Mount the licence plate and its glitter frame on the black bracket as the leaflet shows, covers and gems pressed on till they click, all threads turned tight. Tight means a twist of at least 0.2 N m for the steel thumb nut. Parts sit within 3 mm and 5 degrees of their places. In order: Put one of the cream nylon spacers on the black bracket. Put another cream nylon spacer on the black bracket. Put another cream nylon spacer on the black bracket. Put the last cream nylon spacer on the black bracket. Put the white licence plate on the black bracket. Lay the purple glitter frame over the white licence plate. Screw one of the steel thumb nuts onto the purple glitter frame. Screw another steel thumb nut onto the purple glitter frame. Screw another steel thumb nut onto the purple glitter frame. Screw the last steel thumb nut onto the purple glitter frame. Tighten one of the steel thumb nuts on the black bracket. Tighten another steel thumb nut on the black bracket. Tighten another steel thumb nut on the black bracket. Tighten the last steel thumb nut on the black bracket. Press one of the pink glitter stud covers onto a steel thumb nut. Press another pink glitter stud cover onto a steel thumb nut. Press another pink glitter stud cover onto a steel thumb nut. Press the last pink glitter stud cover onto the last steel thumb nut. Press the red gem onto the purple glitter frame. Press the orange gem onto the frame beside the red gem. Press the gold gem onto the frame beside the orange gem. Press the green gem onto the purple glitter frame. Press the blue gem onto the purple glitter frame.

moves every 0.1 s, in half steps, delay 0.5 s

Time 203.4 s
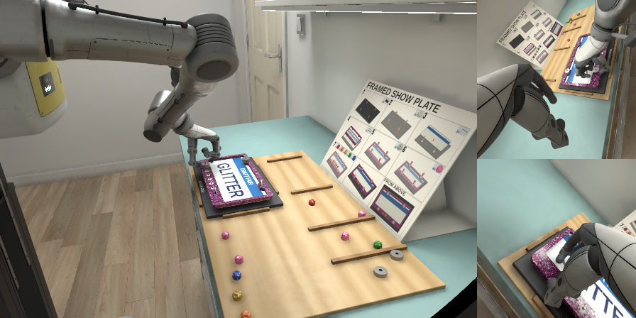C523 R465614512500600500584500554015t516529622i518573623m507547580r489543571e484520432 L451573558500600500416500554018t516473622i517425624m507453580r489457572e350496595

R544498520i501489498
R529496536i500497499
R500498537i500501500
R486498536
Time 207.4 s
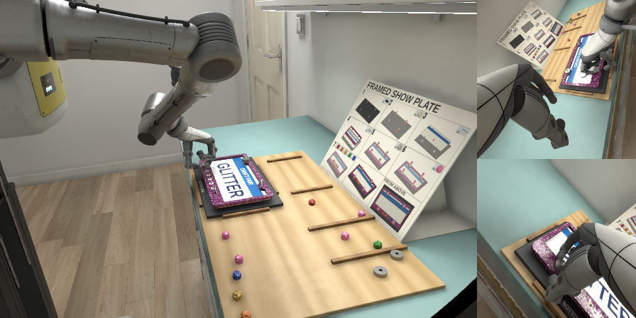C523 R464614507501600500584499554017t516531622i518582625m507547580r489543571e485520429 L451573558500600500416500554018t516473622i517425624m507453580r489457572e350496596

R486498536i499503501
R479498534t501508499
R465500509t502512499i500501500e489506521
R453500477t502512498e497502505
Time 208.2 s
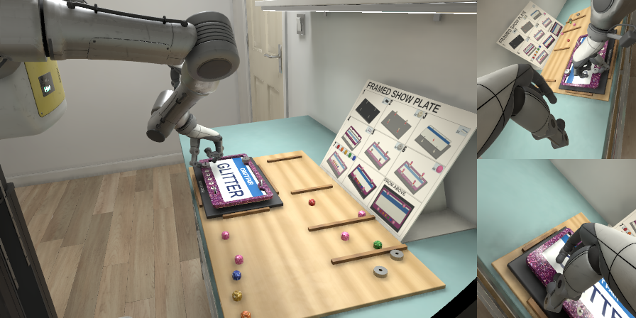C523 R467614513500600500584500554021t515523623i517573624m507547580r489543571e484519431 L450573557500600500416500554018t516473622i517425624m507453580r489457572e350496595

R529500493i502486496
R544498523t500499500i502489496e500490506
R530498535i500496499e493490519
R502498536i499503501
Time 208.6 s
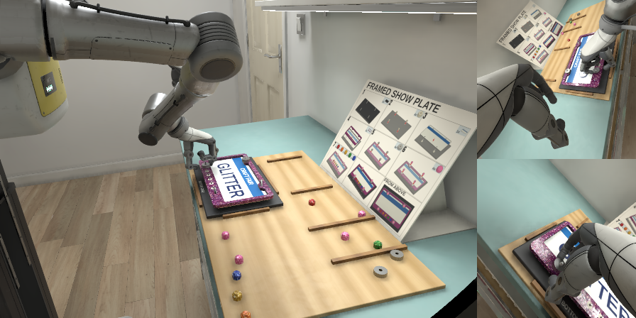C523 R464614506500600500584499554018t516530622i517582626m507547580r489543571e485519429 L451573557500600500416500554018t516473622i517425624m507453580r489457572e350496596

R486498536i499504502
R479498534t501508499
R464500508t502512499i500502501
R453500477t502512499i500501500e497508503
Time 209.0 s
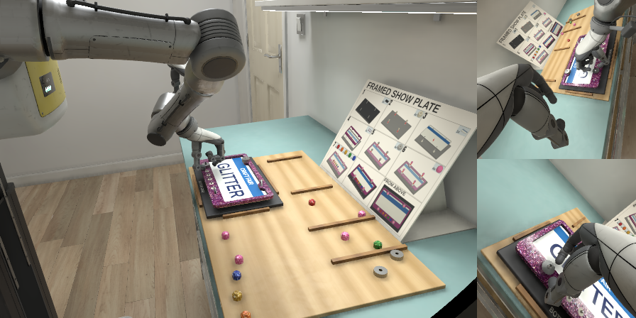C523 R471615507500600500584500554014t516528622i518569622m507547580r489543571e487518426 L450573557500600500416500554018t516473622i517425624m507453580r489457572e350496595

R470498460t501505500e506498489
R493498456t500499500e511494479
R503498458i501491498 Le498510501
R509498465i501489497
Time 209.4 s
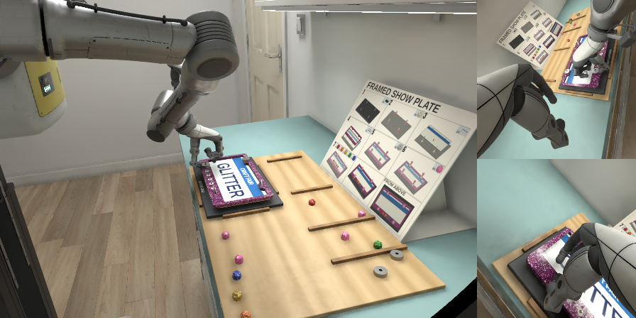C523 R467614513500600500584500554020t515523623i518573624m507547580r489543571e484519431 L450573557500600500416500554018t516473622i517425624m507453580r489457572e350496595

R523500493t500498500i502486496
R533500522t500499500i502488496
R523498533i501493498
R506498532i499502501e490498525
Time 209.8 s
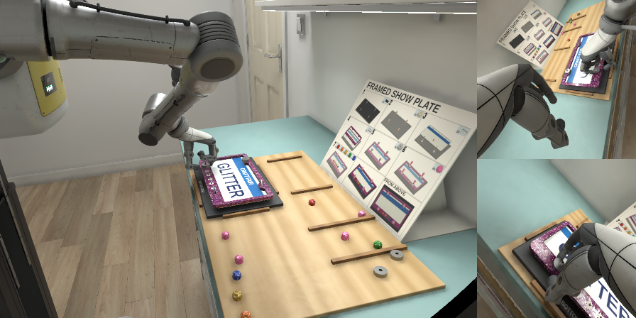C523 R464614506500600500584499554018t516530622i517582625m507547580r489543571e485519429 L451573557499600500416500554018t516473622i517425624m507453580r489457572e350496596

R494498529i499505502
R488498529t501505500
R477498507t502509500
R469498480t502509499
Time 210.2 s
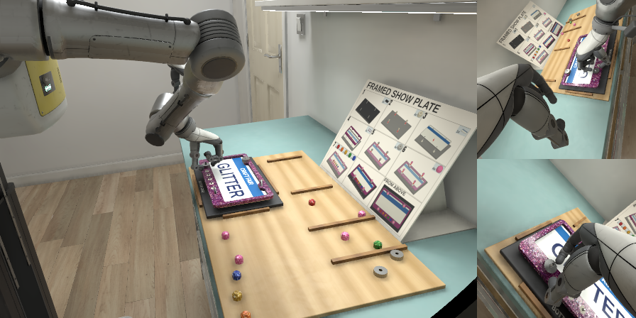C523 R469615507500600500584500554013t516528622i518569621m507547580r489543571e487519427 L450573557500600500416500554018t516473622i517425624m507453580r489457572e350497596

R475500466e505498490
R492498464t500500499
R504498465t500498500
R508500467
